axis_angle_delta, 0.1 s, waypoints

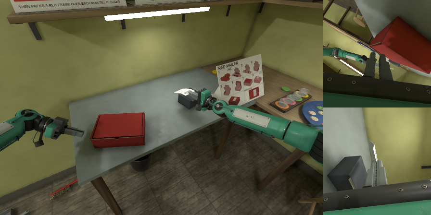R 815 -235 161, 86 49 -15, 12 10 99, 0. L 605 327 121, -5 -89 -45, 92 13 -37, 9. Base. Head -5 41. Camera 140 -7 658, 75 -7 -66, -9 -100 0

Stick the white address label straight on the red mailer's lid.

right position: -0.9 2.3 -0.3; rotation: 0.68 -0.08 -0.73 1.2
left position: 0.7 -0.4 0.1; rotation: 0.67 0.44 0.60 4.6; gripper: 0.9
base: 0.0 0.0 0.0
head: 0.5 0.2
